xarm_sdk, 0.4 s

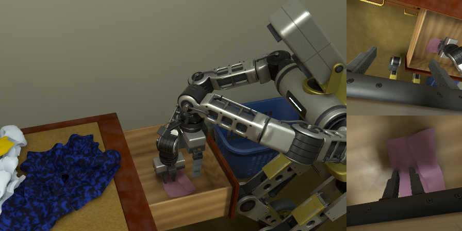R 485 -152 572, -7 -11 -99, -100 0 7, 22. L 518 115 940, 0 0 -100, 0 -100 0, 110. Camera 853 943 1802, -25 -74 -62, -95 31 3
right.set_servo_cartesian([484.7, -151.6, 571.7, 176.1, -6.1, -89.6])
right.set_gripper_position(169)
left.set_servo_cartesian([518.3, 115.5, 939.8, -180.0, 0.0, 0.0])
left.set_gripper_position(850)

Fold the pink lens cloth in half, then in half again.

right.set_servo_cartesian([485.3, -151.3, 566.2, 176.1, -6.2, -89.6])
left.set_servo_cartesian([518.3, 115.6, 940.0, -180.0, 0.0, 0.0])
